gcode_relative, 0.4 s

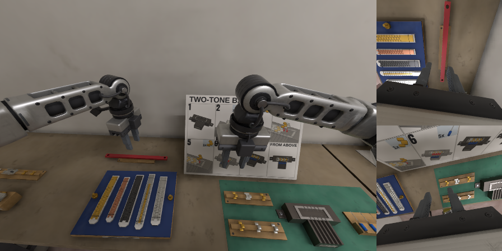R 319 -229 151, 0 0 -100, -35 -94 0, 39. L 539 47 119, -1 0 -100, 84 -55 0, 37. Base. Camera 123 -28 467, 76 -26 -59, -32 -95 0

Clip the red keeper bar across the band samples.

T2 G91 G1 X18.6 Y7.7 Z-6.2 A0.1 B-0.3 C8.8 S37.1
